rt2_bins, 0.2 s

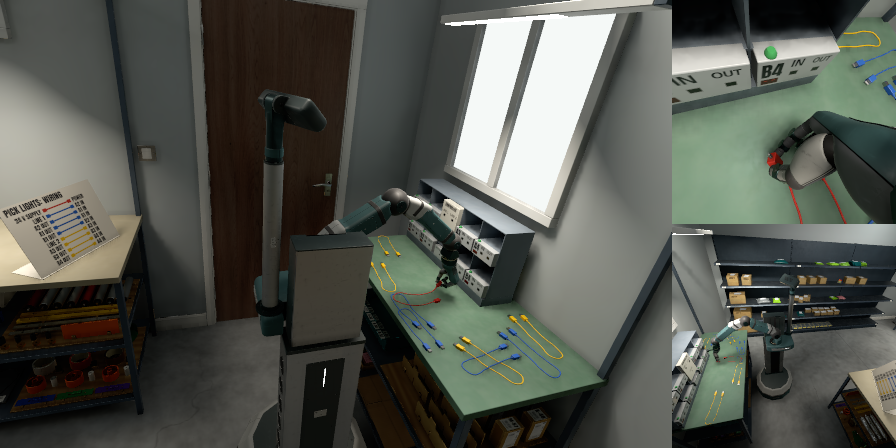R 138 -614 47, 53 19 -83, -69 -48 -55, 2, tips 15 35 124, 22 59 126, 7 45 63. Base. Camera -1011 330 918, 85 -31 -41, -30 -95 10

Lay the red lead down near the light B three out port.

0 132 118 119 128 128 130 255 128 128 128 128 128 128 128 128 128 128 128 128
